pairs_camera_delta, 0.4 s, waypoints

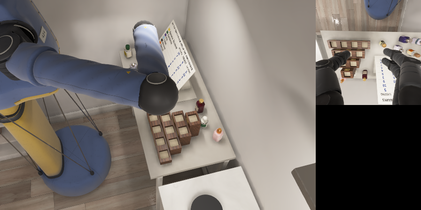R -60 -90 1461, -1 56 83, -21 -81 54, 91, tips 0 -63 177, 15 51 178, -15 51 178. Base. Camera 1456, 1 -55 -83

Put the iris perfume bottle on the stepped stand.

position x=-7 y=-55 z=+53 rotation rx=+1.1 ry=-0.5 rz=-0.3 grip=-22 thumb thumb_x=+0 thumb_y=+15 thumb_z=+0 index index_x=+0 index_y=-9 index_z=+0 middle middle_x=+0 middle_y=-9 middle_z=+0 | base forward=+0 left=+0 turn_left=+0.0
